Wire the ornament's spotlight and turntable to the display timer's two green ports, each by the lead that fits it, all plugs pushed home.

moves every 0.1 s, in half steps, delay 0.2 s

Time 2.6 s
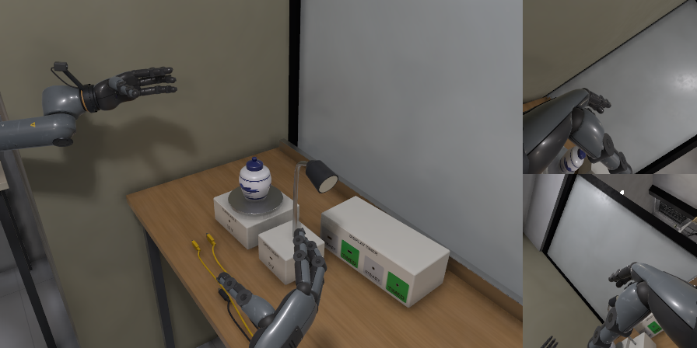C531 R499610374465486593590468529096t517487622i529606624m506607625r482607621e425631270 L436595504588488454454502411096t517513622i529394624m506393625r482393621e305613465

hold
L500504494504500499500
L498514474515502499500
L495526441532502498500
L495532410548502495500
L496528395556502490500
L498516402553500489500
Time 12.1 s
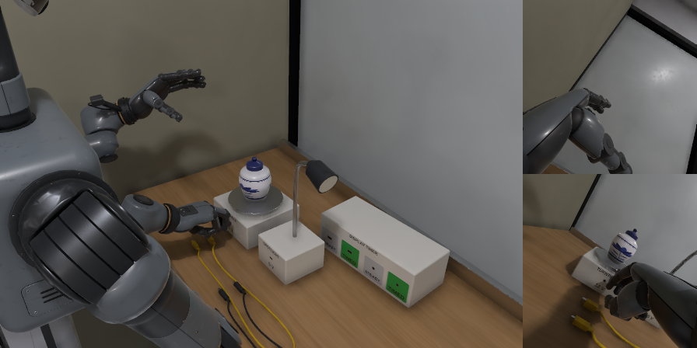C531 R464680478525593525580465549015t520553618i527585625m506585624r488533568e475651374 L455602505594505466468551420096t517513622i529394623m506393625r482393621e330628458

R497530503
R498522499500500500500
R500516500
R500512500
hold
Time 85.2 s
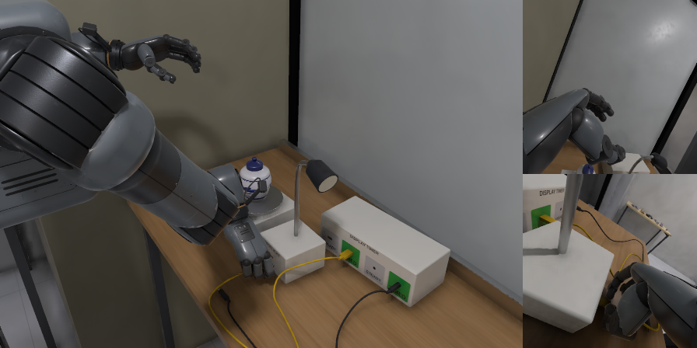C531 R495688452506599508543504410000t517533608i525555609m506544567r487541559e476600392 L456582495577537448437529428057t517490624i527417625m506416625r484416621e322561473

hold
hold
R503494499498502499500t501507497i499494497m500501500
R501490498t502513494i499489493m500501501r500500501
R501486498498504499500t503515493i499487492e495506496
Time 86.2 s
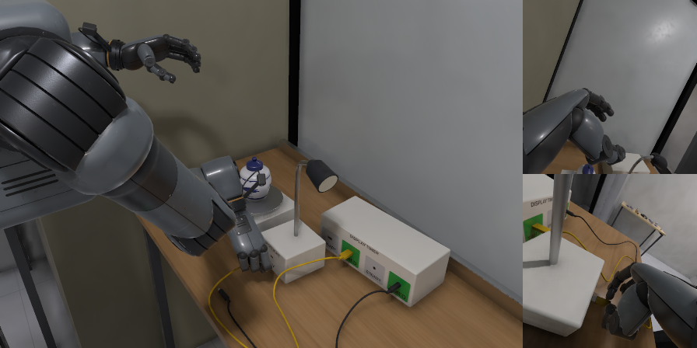C531 R494682451508600506539503408000t517533608i525555609m506545566r487542559e475602389 L456582495577537448437529428057t517490624i527417625m506416625r484416621e322561473

R500498500
Rt504519489i499483487m500500499
hold
Rt504520488i499482486r500500499
R500500500501500498500
R502500501505500498500t504522488i498481486m500500499
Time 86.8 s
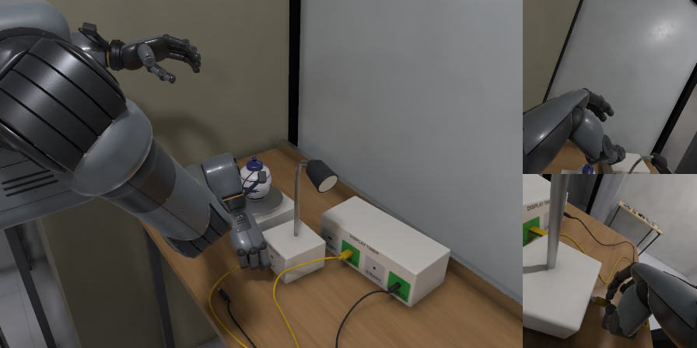C531 R494681451508600505537502407000t517533608i525555610m506545565r486543558e474603389 L456582495577537448437529428057t517490624i527417625m506416625r484416621e322561473

R504498499510500497500e496512480
R504496499510500495500
R504496499510500495500e494512481
R506498502508500496500
R506500502
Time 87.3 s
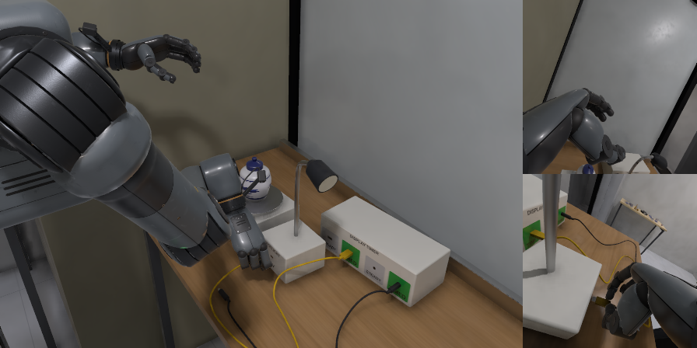C531 R494681451511599511537506407000t517533609i525555610m506545564r486542557e473605386 L456582495577537448437529428057t517490624i527417625m506416625r484416621e322561473

R504500501503500499500
R502500501
hold
hold
R501498503
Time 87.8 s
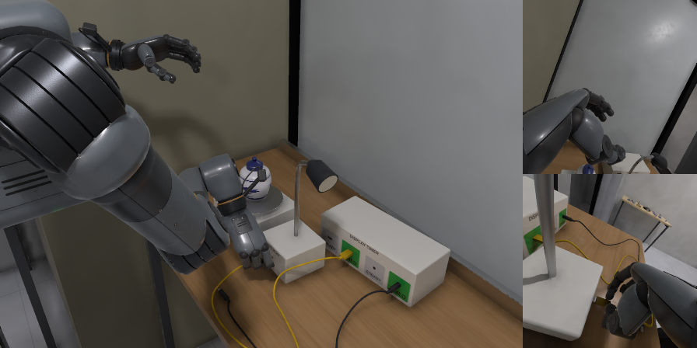C531 R495680452513598515537509408000t517533609i525555610m506545564r486542557e473606384 L456582495577537448437529428057t517490624i527417625m506416625r484416621e322561473

R501498504
R501498503
R503498503
hold
R504500501t505522487i498480485
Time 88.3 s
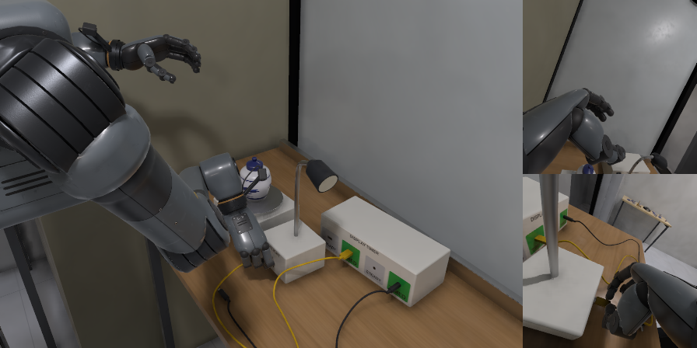C531 R496680452512598515537509408000t516533609i525555610m506545564r486542557e473606385 L456582495577537448437529428057t517490624i527417625m506416625r484416621e322561473

R506500502
R507500505
R509500505
R511500506
R510500508
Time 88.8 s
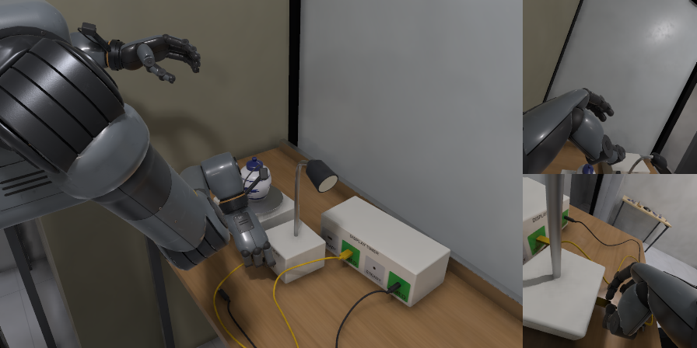C531 R496680453512598515537509408000t516534609i525555610m506545564r486542557e473605385 L456582495577537448437529428057t517490624i527417625m506416625r484416621e322561473

R512500508
R512502508e509494510
R512502508
hold
R503500503t509521487
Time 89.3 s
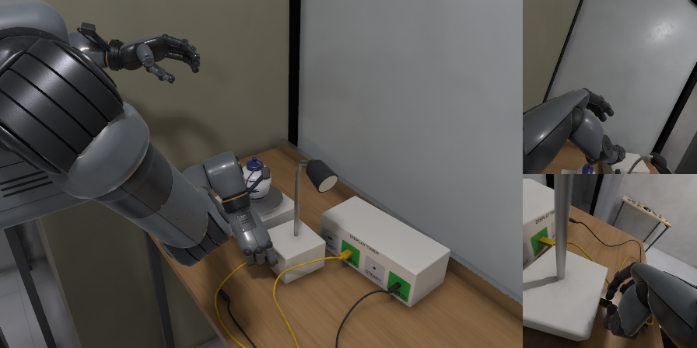C531 R498680454513598515537509408000t514534608i525555610m506545564r486542557e474604387 L455582495577537448437530428057t517490624i527417625m506416625r484416621e322561473

R502500501
R500502500
hold
R500500500
hold
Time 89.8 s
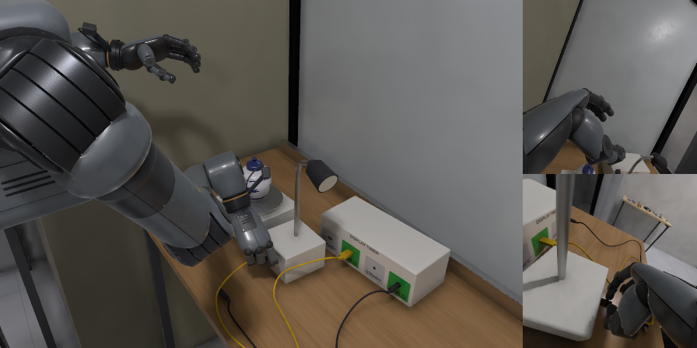C531 R498680454513598515537509408000t514534609i525555610m506545564r486542557e474604386 L456582495577537448437529428057t517490624i527417625m506416625r484416621e322561473

hold
Rt507517490i499484489
Rt503506497i500494497
Rt500499500i500501500
Rt500498500
Rt500497500i500503500
Rt500496500i500505500m500500501r500500501
Rt502493499i501509499m500499505r500499505
Rt502493500i501509499m500500506
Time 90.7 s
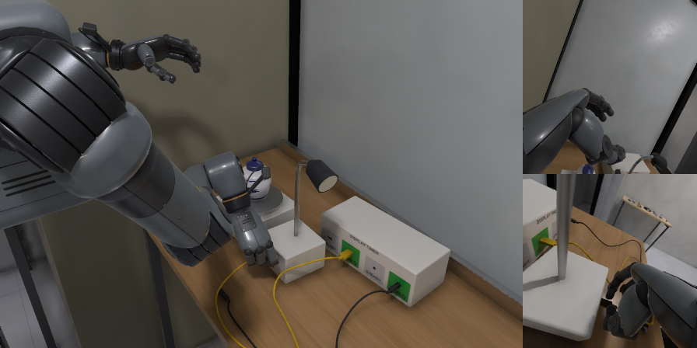C531 R498680454513598515537509408002t514532609i525557610m506545564r486542557e474604386 L456582495577537448437529428057t517490624i527417625m506416625r484416621e322561473

Rt502496500m500500506r500499505
Rt501499500m500500506r500499505
hold
Rt501500499m500500504r500499503
Rm500500502
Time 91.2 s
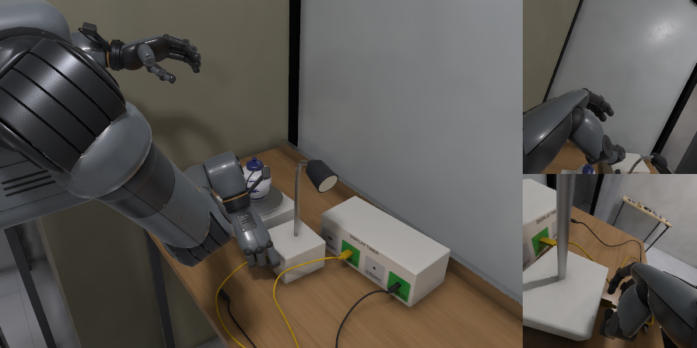C531 R498680454513598515537509408013t516526608i526566609m506544571r487541563e474604386 L456582495577537448437529428057t517490624i527417625m506416625r484416621e322561473

Rr500500501
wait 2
R499492497t500502500i500497499m500500499
R498482495t500501500i500499500m500500501
R494474494t500503499i500497499m500500499r500500499
R491470495500498500500t500500501i500501500m500500501r500500501
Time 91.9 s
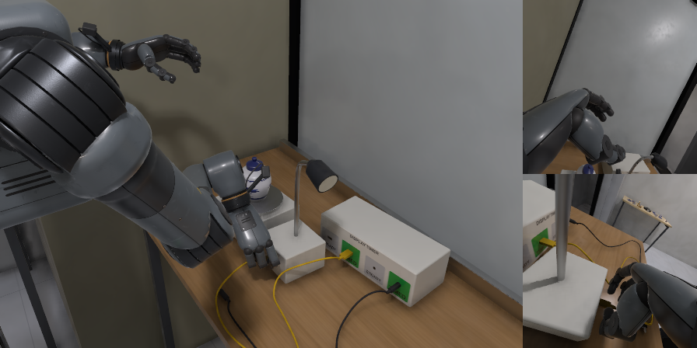C531 R497679454513598515537509408012t517526607i526565609m506544575r487540567e474605386 L456582495577537448437529428057t517490624i527417625m506416625r484416621e322561473

R495478496501494503500r500500501
R499488497502490505500t500499501i500501501r500500501
R499490496504482508500
R499490496506476508500
R498490493509472511500
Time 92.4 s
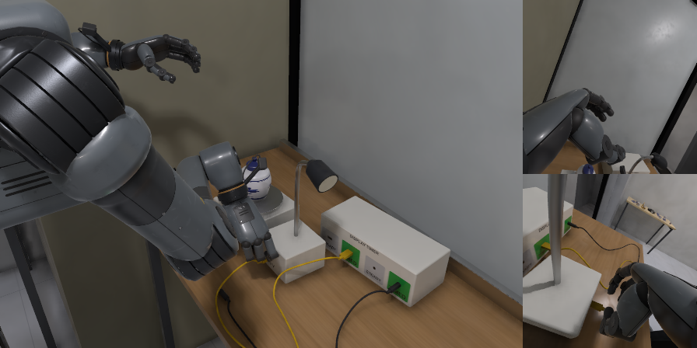C531 R496673453510598517541511409011t517527608i526566609m506544575r487540567e476606381 L456582495577537448437529428057t517490624i527417625m506416625r484416621e322561473

R497488490511470512500
R498488489511468512500m500500499
R498492489509468511500
R498494489509468510500
R497494490511468510500e529492453
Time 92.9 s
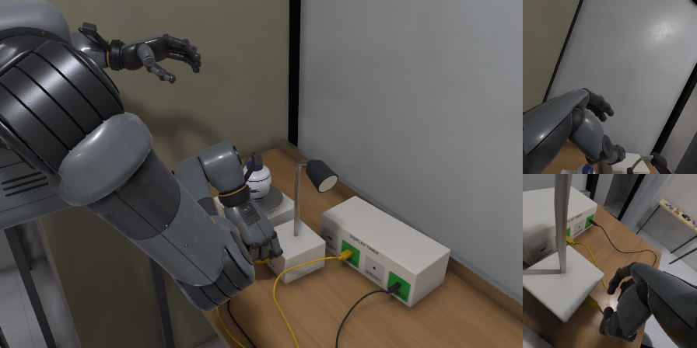C531 R495670451494597525562523425011t517527608i526565609m506544575r487540567e482608369 L456582495577537448437529428057t517490624i527417625m506416625r484416621e322561473

R495494490511468510500e529490453
R496494488512466508500e525490453
R498494489513468506500e522490455
R497496490513468506500e521488457
R495498490513466505500e521488458
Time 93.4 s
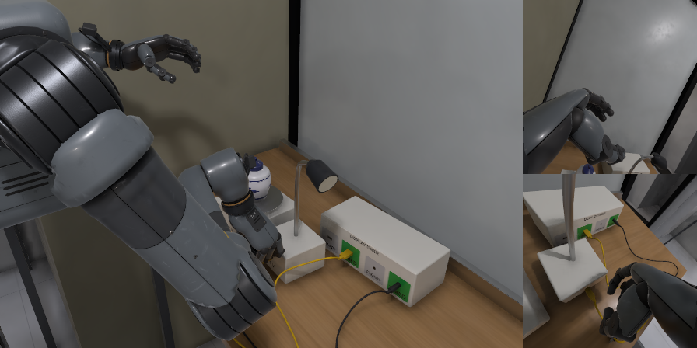C531 R493668448476592531581537454011t517527608i526565609m506544575r487540567e489606356 L456582495577537448437529428057t517490624i527417625m506416625r484416621e322561473

R495498490514466503500e519486458
R496496488512468502500e518484460
R496496486512468502500
R496500488513468500500
R494502487513468498500
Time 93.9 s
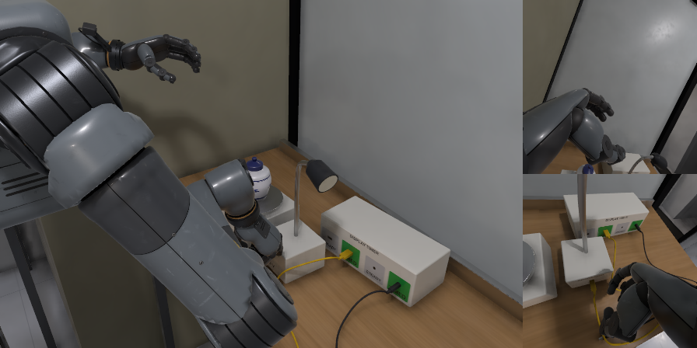C531 R491667445464588532589543483011t517527608i526565609m506544575r487540567e494603345 L456582495577537448437529428057t517490624i527417625m506416625r484416621e322561473

R494502487514466496500
R493500489513466494500
R494502487510468489500
R492502487509470486500e512482477
R492502487508472484500
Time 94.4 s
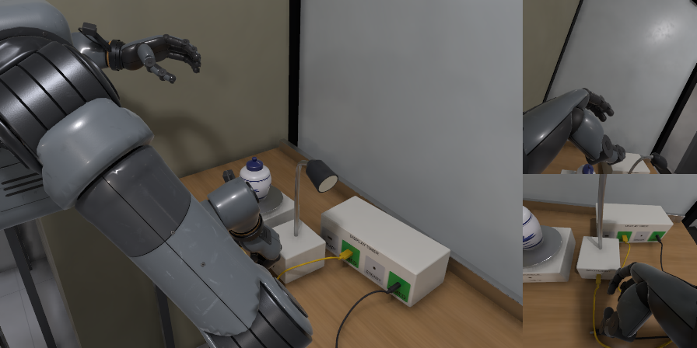C531 R489667442457586529590539520011t517527608i526565609m506544575r487540567e497598335 L456582495577537448437529428057t517490624i527417625m506416625r484416621e322561473

R492504487505472480500
R490506486502474477500
R489506488498478474500
R489508488493482472500
R489508488489484471500
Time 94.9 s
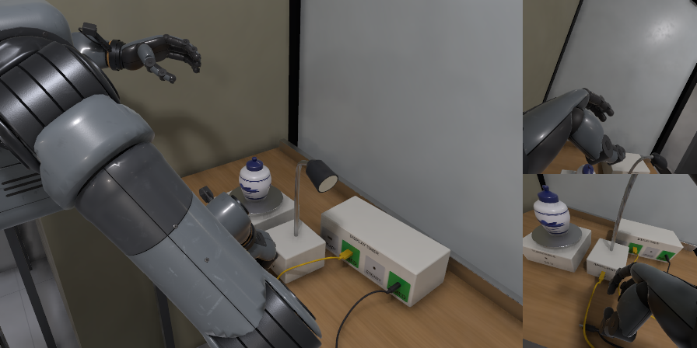C531 R487669438467592521587520545011t517527608i526565609m506544575r487540567e499595330 L456582495577537448437529428057t517490624i527417625m506416625r484416621e322561473

R491510490487486470500
R491512490484490471500e498510529
R490510492483494475500
R493512491484496480500
R491524484489496488500
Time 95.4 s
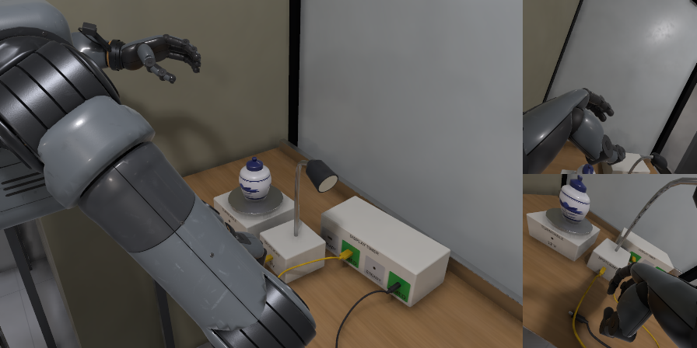C531 R485672434492599507583503555011t517527608i526565609m506544575r487540567e498597334 L456582495577537448437529428057t517490624i527417625m506416625r484416621e322561473

R490534480496498494500
R494532481
R497524490
hold
R500504500
